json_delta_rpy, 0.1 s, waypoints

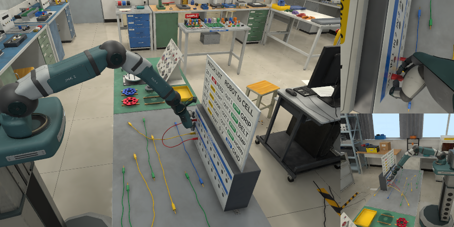R 767 154 161, 70 54 -47, -12 -55 -82, 9, tips 15 31 106, 18 64 108, 7 45 63. Base. Camera 354 -718 889, 24 78 -58, 96 -29 1

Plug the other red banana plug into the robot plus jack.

{"arm": {"position": {"x": -0.3, "y": 0.0, "z": -0.3}, "rotation": {"roll": -0.3, "pitch": 0.1, "yaw": -0.2}, "grip": 0.15, "thumb": {"thumb_x": 0.5, "thumb_y": -5.1, "thumb_z": 1.5}, "index": {"index_x": -0.8, "index_y": 4.4, "index_z": -0.4}, "middle": {"middle_x": 0.0, "middle_y": -2.1, "middle_z": 7.8}}, "base": {"forward": -0.3, "left": 0.0, "turn_left": 0.0}}
